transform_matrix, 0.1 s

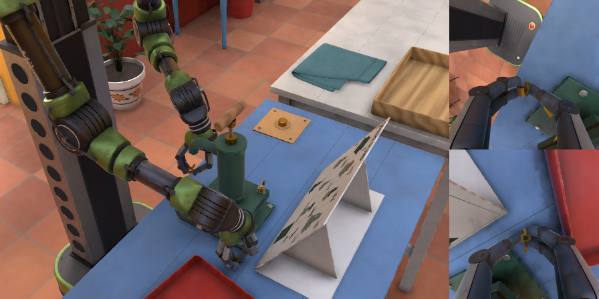R 576 -128 778, 0 0 -100, -42 -91 0, 8, tips 0 -13 144, 12 11 146, -12 12 146. L 307 49 809, -21 -22 -95, 90 33 -27, 9, tips 0 13 144, 12 -13 145, -12 -14 145. Base. Camera 953 -737 1737, -43 64 -64, 84 55 -1
right matrix: 0.905 -0.424 -0.001 0.576 -0.424 -0.905 -0.002 -0.128 0.000 0.002 -1.000 0.778; gripper: 0.008; thumb: 0.000 -0.013 0.144; index: 0.012 0.011 0.146; middle: -0.012 0.012 0.146
left matrix: -0.375 0.903 -0.208 0.307 0.918 0.331 -0.218 0.049 -0.128 -0.273 -0.953 0.809; gripper: 0.009; thumb: 0.000 0.013 0.144; index: 0.012 -0.013 0.145; middle: -0.012 -0.014 0.145
base: 0.000 0.000 0.000

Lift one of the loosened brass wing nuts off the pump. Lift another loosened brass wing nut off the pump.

right gripper: 0.000; thumb: 0.000 -0.005 0.141; index: 0.012 0.004 0.143; middle: -0.012 0.004 0.143
left matrix: -0.510 0.821 -0.256 0.312 0.850 0.435 -0.298 0.054 -0.133 -0.370 -0.919 0.808; gripper: 0.000; thumb: 0.000 0.008 0.142; index: 0.012 -0.011 0.145; middle: -0.012 -0.008 0.142
